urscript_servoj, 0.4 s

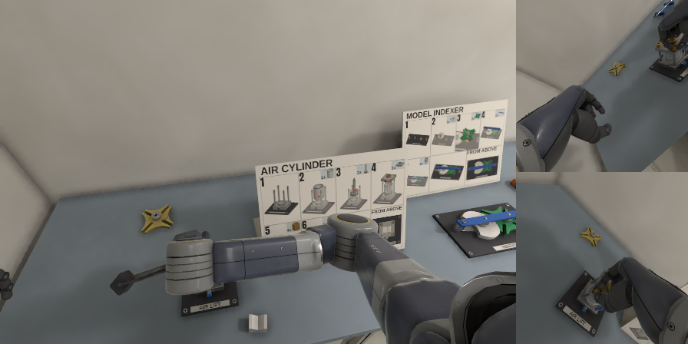R joints 11 55 -83 105 19 -98 78, 425 34 128, 0 1 -100, 100 5 0, 0, tips 15 35 124, 18 57 125, 6 44 65, -10 41 58, -21 41 53. L joints 98 85 -83 118 89 -61 -1, 397 334 232, 0 0 -100, -94 34 -1, 12, tips 15 -28 124, 15 -66 125, 7 -44 74, -10 -40 66, -21 -39 60. Torso joints 655. Base. Head -18 42. Camera 112 -24 673, 71 -23 -67, -31 -95 0
servoj([0.1983, 0.9580, -1.4519, 1.8411, 0.3399, -1.7096, 1.3580]) # right
rq_move(254) # right
set_thumb([0.015, 0.035, 0.124]) # right
set_index([0.018, 0.057, 0.125]) # right
set_middle([0.006, 0.044, 0.065]) # right
set_ring([-0.010, 0.041, 0.058]) # right
set_little([-0.021, 0.041, 0.053]) # right
servoj([1.7096, 1.4793, -1.4528, 2.0541, 1.5511, -1.0655, -0.0146]) # left
rq_move(224) # left
set_thumb([0.015, -0.028, 0.124]) # left
set_index([0.015, -0.066, 0.125]) # left
set_middle([0.007, -0.044, 0.074]) # left
set_ring([-0.010, -0.040, 0.066]) # left
set_little([-0.021, -0.039, 0.060]) # left
set_torso([0.655])
set_base([0.000, 0.000, 0.0000])
set_head([-0.3125, 0.7328])

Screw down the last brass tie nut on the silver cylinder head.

servoj([0.0297, 0.9437, -1.3595, 1.7343, 0.2841, -1.9432, 1.6202]) # right
rq_move(255) # right
set_thumb([0.021, 0.051, 0.118]) # right
set_index([0.019, 0.043, 0.119]) # right
set_middle([0.006, 0.045, 0.063]) # right
set_ring([-0.010, 0.043, 0.056]) # right
set_little([-0.021, 0.042, 0.051]) # right
servoj([1.7083, 1.4806, -1.4518, 2.0577, 1.5498, -1.0654, -0.0092]) # left
rq_move(226) # left
set_middle([0.007, -0.043, 0.074]) # left
set_little([-0.021, -0.039, 0.059]) # left
set_base([0.000, 0.000, -0.0002])
set_head([-0.3100, 0.7330])
